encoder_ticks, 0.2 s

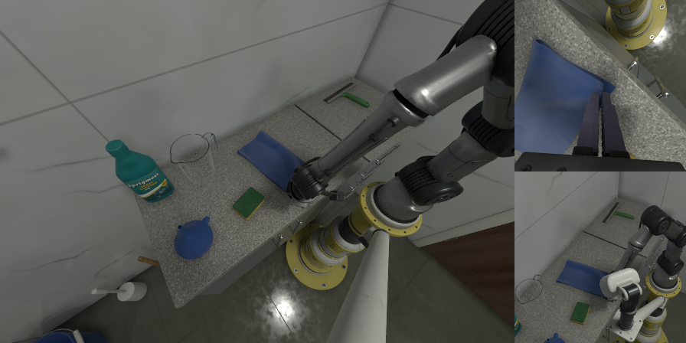R joints -61 5 35 115 -29 38 51, 192 202 853, 19 -27 -94, -55 77 -33, 3. Camera 58 459 1394, 45 -32 -83, -58 -82 0
1354,2100,2444,3361,1718,2475,2623,3

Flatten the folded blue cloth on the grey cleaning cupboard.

1352,2102,2448,3359,1717,2472,2627,26
